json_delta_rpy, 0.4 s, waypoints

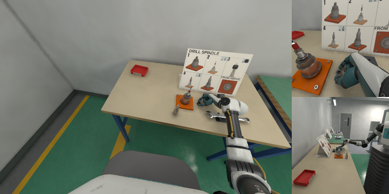R 565 -312 18, 10 60 -79, 99 -17 0, 14, tips 16 26 124, 15 67 126, 6 43 74, -10 40 66, -22 39 59. Base. Camera 75 6 628, 62 9 -78, 14 -99 -1

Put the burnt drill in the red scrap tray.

{"arm": {"position": {"x": -1.8, "y": 11.8, "z": 61.7}, "rotation": {"roll": -0.1, "pitch": 0.0, "yaw": 0.0}, "grip": 0.10, "thumb": {"thumb_x": -0.4, "thumb_y": 3.1, "thumb_z": -1.1}, "index": {"index_x": 0.3, "index_y": -5.7, "index_z": -1.4}, "middle": {"middle_x": 0.0, "middle_y": 1.1, "middle_z": 0.0}, "ring": {"ring_x": -1.0, "ring_y": 0.0, "ring_z": -0.1}, "little": {"little_x": 1.0, "little_y": 0.0, "little_z": 0.0}}, "base": {"forward": -0.1, "left": -0.1, "turn_left": 0.0}}
